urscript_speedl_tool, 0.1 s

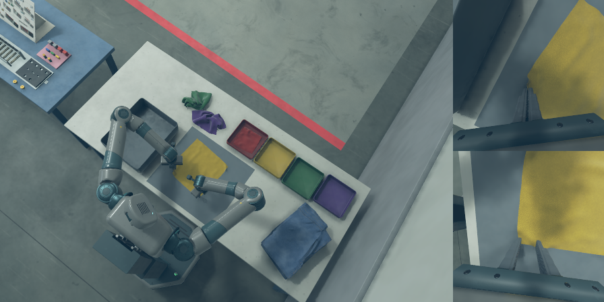R -52 2153 495, 0 100 0, 68 0 73, 39. L -233 2157 662, 0 100 0, 100 0 4, 2. Base. Camera 2976, 5 94 34, 100 -5 0

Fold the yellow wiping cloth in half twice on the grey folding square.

speedl(in_tool([-0.002, -0.002, 0.022, 0.00, 0.00, 0.00]), a=5) # right
rq_move(177) # right
speedl(in_tool([0.000, 0.000, 0.000, 0.00, 0.00, 0.00]), a=5) # left
rq_move(255) # left
set_base([0.000, 0.000, 0.00])
